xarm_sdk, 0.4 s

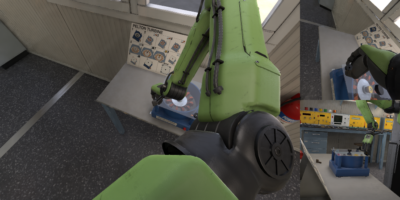R 373 -294 176, -4 -1 -100, 98 -21 -4, 17, tips 15 30 124, 25 61 126, 6 63 126, -10 43 55. Base. Head -37 57. Camera 106 -42 747, 43 -33 -84, -61 -80 0
arm.set_servo_cartesian([373.2, -294.0, 175.8, -177.8, 1.1, 77.8])
arm.set_gripper_position(148)
arm.move_thumb(15.4, 29.9, 124.1)
arm.move_index(24.7, 60.7, 125.7)
arm.move_middle(5.7, 62.5, 125.6)
arm.move_ring(-10.1, 43.2, 55.4)
base.move(0.0, 0.0, 0.0)
head.move(-37.3, 57.3)

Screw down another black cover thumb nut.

arm.set_servo_cartesian([372.1, -294.8, 175.1, -177.5, 1.4, 78.0])
arm.set_gripper_position(158)
arm.move_thumb(15.3, 28.7, 124.1)
arm.move_index(25.2, 62.0, 125.9)
arm.move_middle(6.0, 63.6, 125.6)
arm.move_ring(-10.1, 42.8, 55.8)
